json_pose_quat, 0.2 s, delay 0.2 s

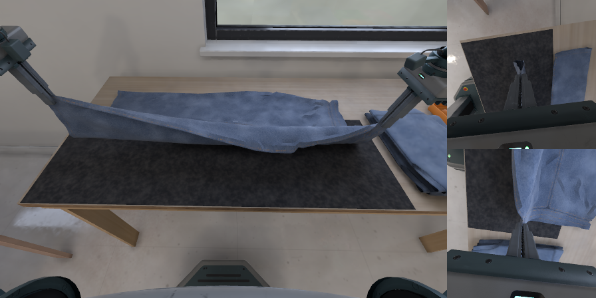R 540 -489 162, 3 0 -100, 100 -1 3, 3. L 574 501 219, 7 0 -100, 100 -2 7, 3. Base. Head 0 52. Camera 130 0 550, 62 0 -79, 0 -100 0
{"right": {"position": [0.540, -0.489, 0.162], "rotation": [0.011, 0.710, 0.704, 0.012], "gripper": 0.003}, "left": {"position": [0.574, 0.501, 0.219], "rotation": [0.024, 0.712, 0.701, 0.023], "gripper": 0.003}, "base": [0.000, 0.000, 0.000], "head": [0.002, 0.900]}

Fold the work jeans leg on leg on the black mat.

{"right": {"position": [0.540, -0.490, 0.162], "rotation": [0.013, 0.710, 0.704, 0.010], "gripper": 0.005}, "left": {"position": [0.575, 0.502, 0.219], "rotation": [0.024, 0.712, 0.701, 0.025], "gripper": 0.005}}
